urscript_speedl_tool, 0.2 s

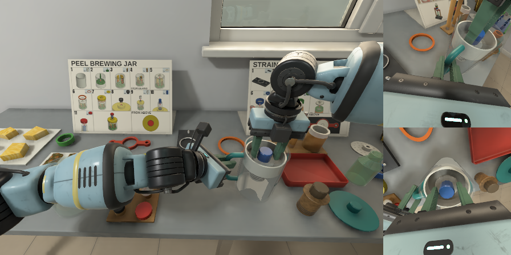R 189 324 314, 0 100 0, 99 0 -11, 45. L 100 362 320, 72 48 50, 57 -1 -82, 14. Base. Camera 471, 0 61 79, 100 0 0

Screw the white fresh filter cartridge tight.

speedl(in_tool([0.000, 0.000, 0.000, 0.00, 0.00, -0.02]), a=5) # right
rq_move(244) # right
speedl(in_tool([0.000, 0.000, 0.000, 0.00, 0.00, 0.00]), a=5) # left
rq_move(255) # left
set_base([0.000, 0.000, 0.00])
